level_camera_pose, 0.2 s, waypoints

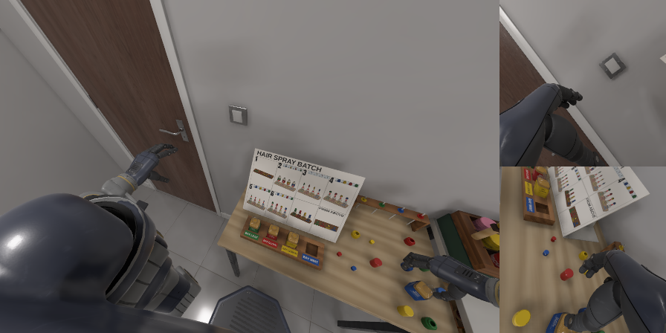R 517 598 84, 0 100 2, -48 -1 87, 70, tips 15 4 125, 24 89 126, 6 89 125, -10 40 66, -22 39 59. L -286 438 405, 27 71 66, -27 71 -65, 96, tips 15 12 123, 21 -106 124, 4 -106 125, -13 -107 122, -28 -104 102. Base. Camera 731, 0 74 67, 100 0 0
R629650271500600502452499587070t500500500i500500500m500500500r500500500l500500500 L428610351527571566473571435096t500500500i500500500m500500500r500500500l500500500 B500500500

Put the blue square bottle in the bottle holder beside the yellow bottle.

R638652268499600500456500590070t499500500l501500500
